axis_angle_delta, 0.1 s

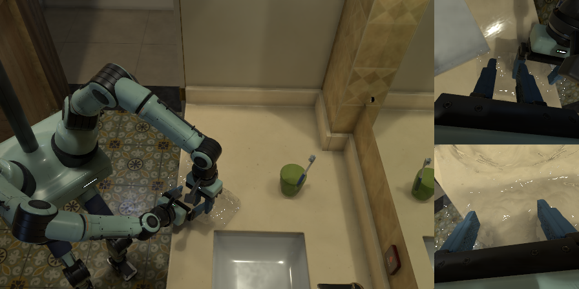R 330 294 802, -15 88 -45, 99 17 0, 93. L 422 264 904, 2 -10 -100, -98 -18 0, 33. Camera 918 -158 1961, -46 45 -77, 69 73 1

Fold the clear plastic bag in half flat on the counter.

right position: -0.1 0.0 -0.3; rotation: -0.98 -0.16 -0.06 0.4
left position: -0.2 1.3 -0.4; rotation: -0.59 -0.75 -0.29 0.2
